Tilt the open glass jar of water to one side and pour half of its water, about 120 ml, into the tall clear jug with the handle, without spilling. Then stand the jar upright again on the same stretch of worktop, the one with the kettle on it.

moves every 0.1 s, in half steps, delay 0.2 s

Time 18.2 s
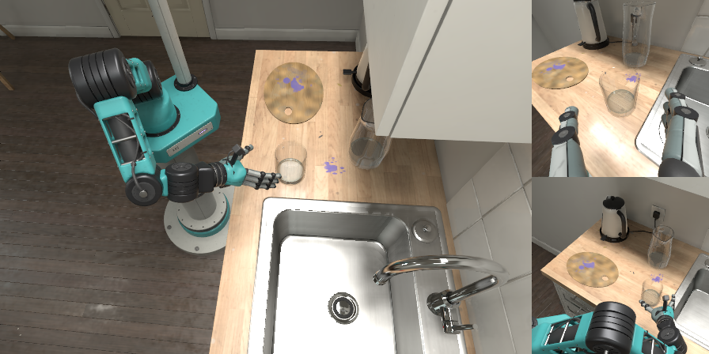C560 R487684364576545547553499415106t500436622i519563623m500563623r481562623

hold
hold
hold
hold
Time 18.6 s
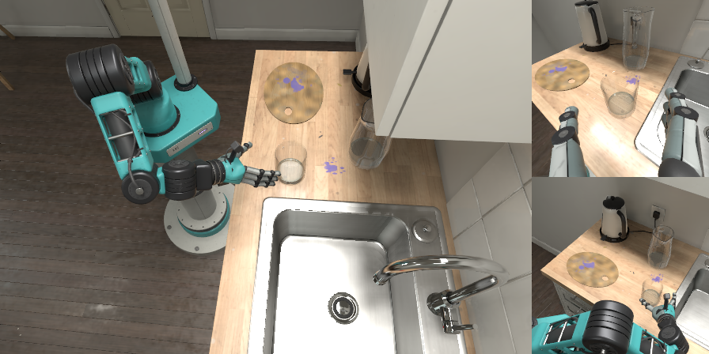C560 R487682364576545547553499415106t500436622i519563623m500563623r481562623

hold
hold
hold
hold
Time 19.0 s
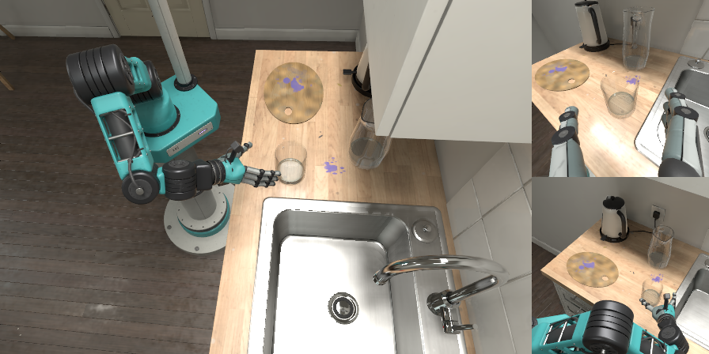C560 R487682364576545547553499415106t500436622i519563623m500563623r481562623

hold
hold
hold
hold
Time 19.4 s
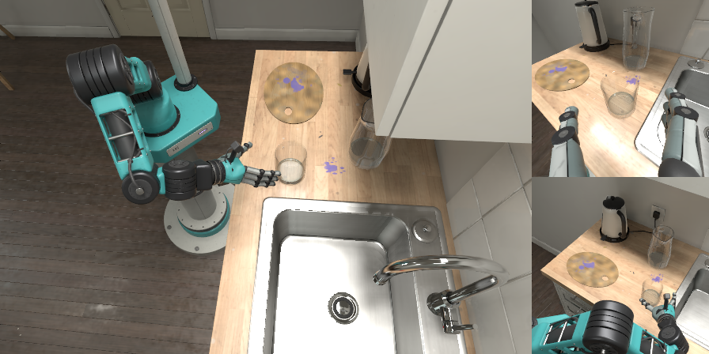C560 R487682364576545547553499415106t500436622i519563623m500563623r481562623

hold
hold
hold
hold
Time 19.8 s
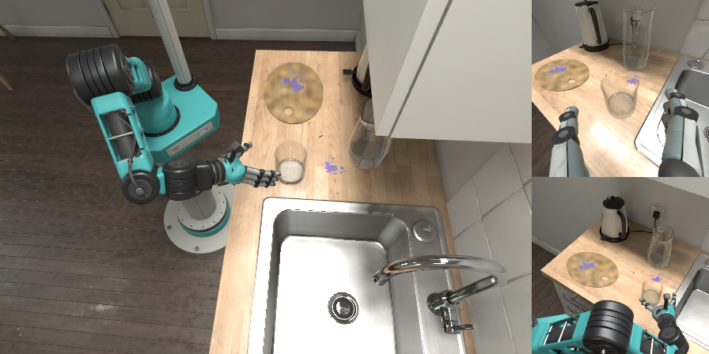C560 R487682364576545547553499415106t500436622i519563623m500563623r481562623

done
